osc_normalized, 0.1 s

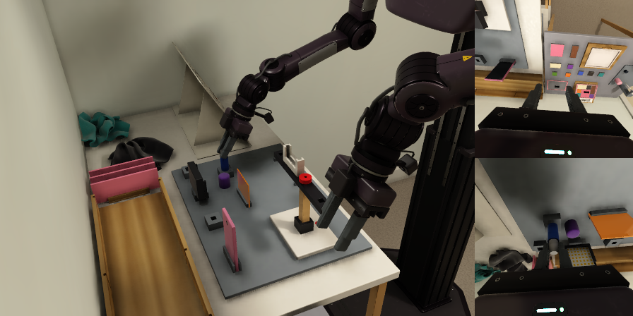R 509 -267 98, 50 0 -87, 1 100 0, 17. L 494 299 268, 42 0 -91, 1 100 1, 48. Base. Camera 801 734 777, -26 -79 -56, -93 35 -6

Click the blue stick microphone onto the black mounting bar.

[0.000, 0.002, 0.052, 0.000, 0.000, 0.000, 1.00, 0.000, 0.000, 0.000, 0.000, 0.000, 0.000, 0.12, 0.000, 0.000, 0.000]
